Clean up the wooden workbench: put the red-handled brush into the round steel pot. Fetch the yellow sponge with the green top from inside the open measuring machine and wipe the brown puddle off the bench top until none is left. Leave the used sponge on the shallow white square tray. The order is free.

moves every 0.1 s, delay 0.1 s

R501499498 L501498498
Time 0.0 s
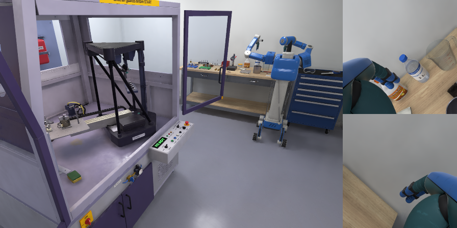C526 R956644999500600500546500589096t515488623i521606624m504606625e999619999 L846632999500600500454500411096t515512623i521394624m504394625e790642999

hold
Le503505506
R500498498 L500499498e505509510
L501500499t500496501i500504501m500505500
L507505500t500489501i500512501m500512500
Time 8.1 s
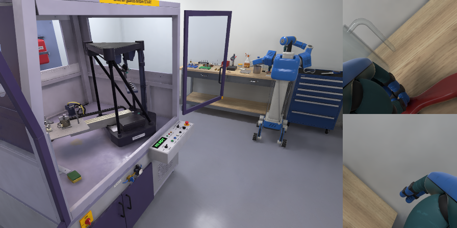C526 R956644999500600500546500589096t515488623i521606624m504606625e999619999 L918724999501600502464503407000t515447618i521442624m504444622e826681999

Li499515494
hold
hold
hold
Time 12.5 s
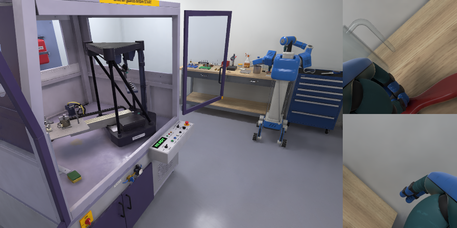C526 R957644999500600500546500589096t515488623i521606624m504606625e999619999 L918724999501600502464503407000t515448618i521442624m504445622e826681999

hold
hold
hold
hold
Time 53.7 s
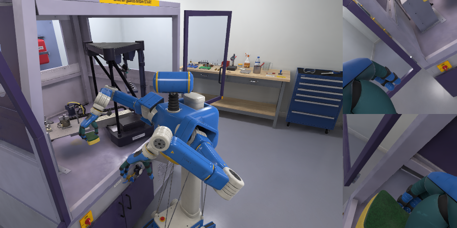C526 R378663503500600500419500441037t516518625i521571626m504571626e386630600 L459654414500600500599500484096t515509624i521397625m504398625e548655402

Rm500496499
R500499501
Rt500507499
B499500500
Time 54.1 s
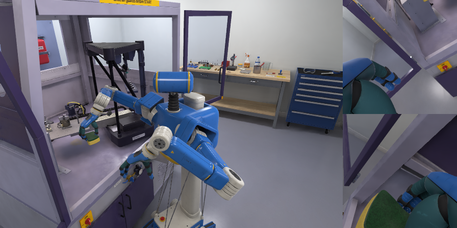C526 R378663503500600500419500441038t516518625i521571626m504571626e386630600 L459654414500600500599500484096t515509624i521397625m504398625e548655402

B496501500
Rt500508499 B491503500
Rt499509499 B486504500
B481506500
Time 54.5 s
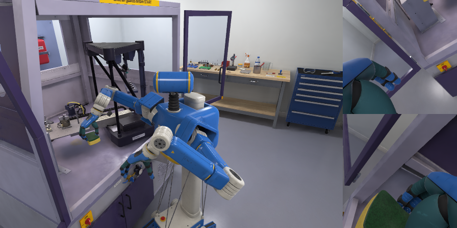C526 R380663504501600500419501441038t516518625i521571626m504571626e389630601 L461654415500600500599500484096t515509624i521397625m504398625e551655404

B476507499
Rt500509499 B472509499
B468509500
B463511500
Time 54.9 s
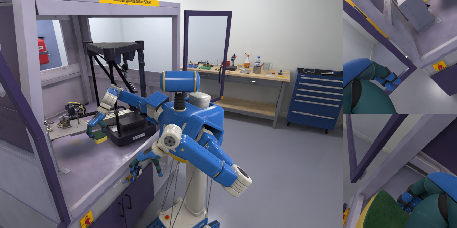C526 R390663508500600500419500441038t515518625i521571626m504571626e400630605 L471654418500600500599500484096t515509624i521397625m504398625e562655408

Rt500508499 B459512499
B455513499
B450514499
B447515499
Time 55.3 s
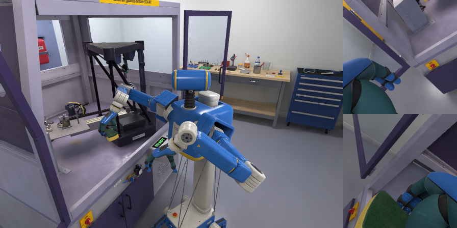C526 R408663514500600500419500441038t516518625i521571626m504571626e419630612 L488654425500600500599500484096t515509624i521397625m504398625e580655414

B444517499
B441518500
B438518499
B436519499
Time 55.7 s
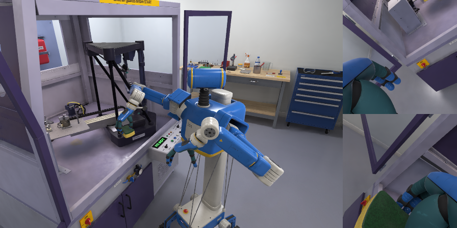C526 R431663523500600500419500441038t516518625i521571626m504571626e443630621 L512654434500600500599500483096t515509624i521397625m504398625e604655423

B434520499
B431520499
B429520499
B427521499
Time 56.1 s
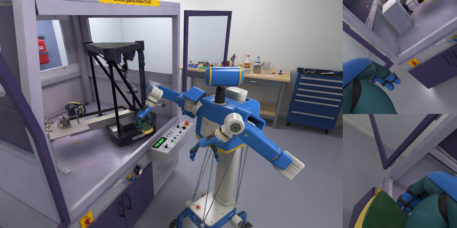C526 R459663533500600500419500441038t516518625i521571626m504571626e471630632 L539654444500600500599500483096t515509624i521397625m504398625e632655433

B426522499
B427522499
B426522499
B426522499
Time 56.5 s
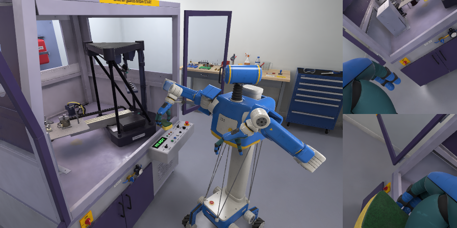C526 R489663545500600500419500442038t516518625i521571626m504571626e502630643 L570654455500600500598500483096t515509624i521397625m504398625e662655444

B425522499
B426522499
B426522499
B429521499
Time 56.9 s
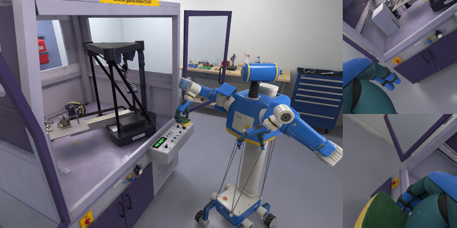C526 R520663556500600500419500442038t516518625i521571626m504571626e533630654 L600654466500600500598500482096t515509624i521397625m504398625e692655454

B430520499
B431520499
B433520499
B436519499
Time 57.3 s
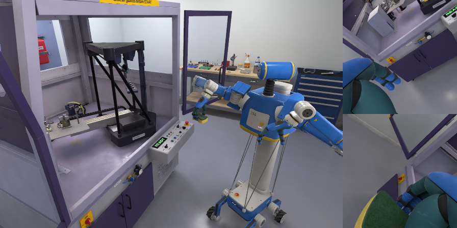C526 R549663567500600500418500442038t516518625i521571626m504571626e562630664 L629654476500600500598500482096t515509624i521397625m504398625e720655464

B438518499
B441517499
B444517499
B448516499
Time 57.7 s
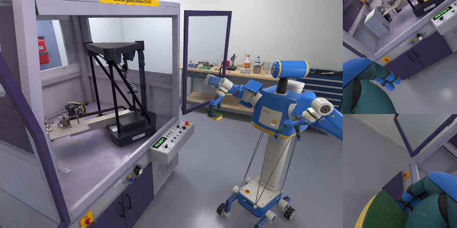C526 R574663576500600500418500442038t516518625i521571626m504571626e587630673 L654654485499600500598500482096t515509624i521397625m504398625e745655473

B451514499
B455513500
B459512500
B464511499
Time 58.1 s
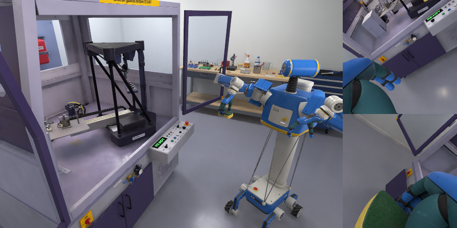C526 R594662583500600500418500442038t516518625i521571626m504571626e606630680 L674654492499600500598501482096t515509624i521397625m504398625e764655479

B468509499
B472508500
B477507500
B482506500
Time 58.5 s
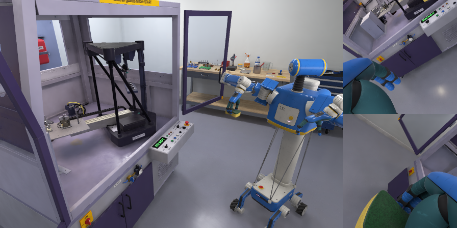C526 R607662587500600500418500443038t516518625i521571626m504571626e618630684 L686654496499600500598501482096t515509624i521397625m504398625e775655483

B487504500
B492502500
hold
B497498498
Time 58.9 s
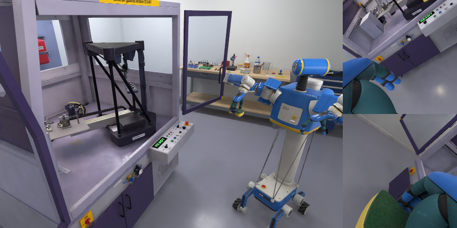C526 R612662589500600500418500443038t516518625i521571626m504571626e622630686 L691654498499600500598501482096t515509624i521397625m504398625e779655485

B495495496
B491491493
B488487490
B483482486
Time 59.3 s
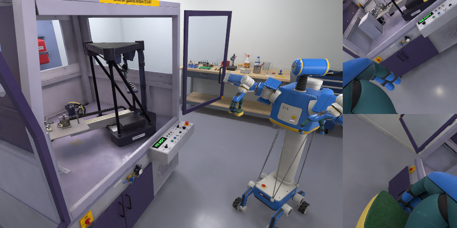C526 R612663594500600501417501444038t516518625i521571626m504571626e624630693 L690655501500600500598500480096t515509624i521397625m504398625e777655489

B479478483
B476474480
B473471478
B469468475
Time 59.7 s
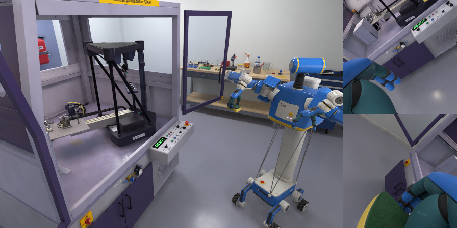C526 R613663614500600500414500448038t516518625i521571626m504571626e630630714 L686654518500600500597500475096t515509624i521397625m504398625e772655501

R501498502 B465465472
B461462470
B459459468
B456456465
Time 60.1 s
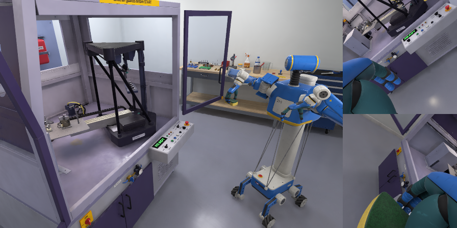C526 R616663645500600500410501455038t516518625i521571626m504571626e643630745 L681655544500600500594500467096t515509624i521397625m504398625e766655521

B454454463
B451452462
B451451461
B449449460
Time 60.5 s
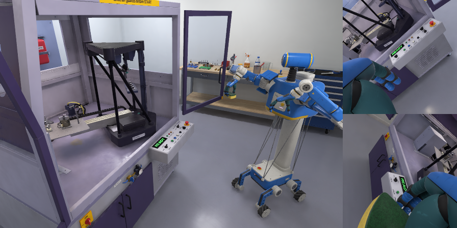C526 R625663687500600500406500465038t516518625i521571626m504571626e663630782 L679654578500600500590500457096t515509624i521397625m504398625e760655546

B447448458
B446447457
B446446457
B445446457
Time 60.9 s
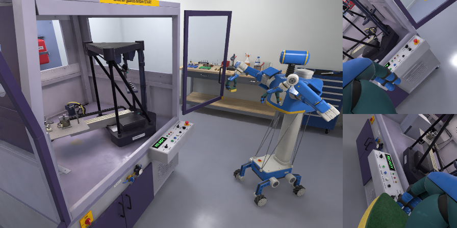C526 R641663731500600500403500477038t516518625i521571626m504571626e690630822 L680654617500600500584500446096t515509624i521397625m504398625e757655575

B444445456
B445446457
B446447457
B447448458
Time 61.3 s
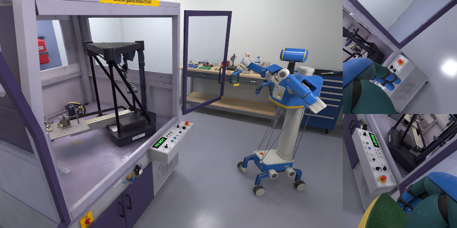C526 R662663775500600500401500490038t516518625i521571626m504571626e722630859 L687654657500600500577500436096t515509624i521397625m504398625e758655606

B448449459
B450450461
B453453462
B453453463
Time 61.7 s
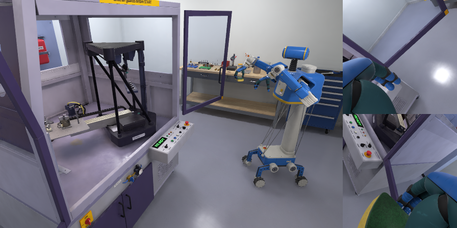C526 R687663813500600500400500501038t516518625i521571626m504571626e756630888 L698654693500600500569500427096t515509624i521397625m504398625e762655633

B456456465
B458458467
B462462469
B465464472
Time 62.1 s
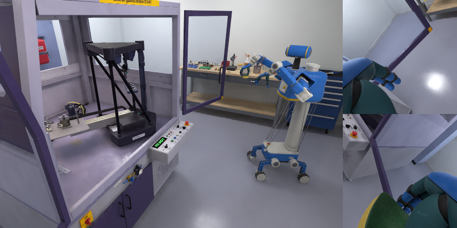C526 R712663844500600500401500512038t516518625i521571626m504571626e787630910 L711654723500600500561500421096t515509624i521397625m504398625e768655656

B468467474
B471471477
B475475480
B479478483
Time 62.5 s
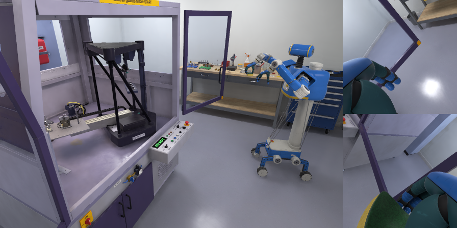C526 R732663864500600500402500519038t516518625i521571626m504571626e810630924 L721654743499600500555500417096t515509624i521397625m504398625e774655671

B483482486
B486486489
B490490492
B494494495
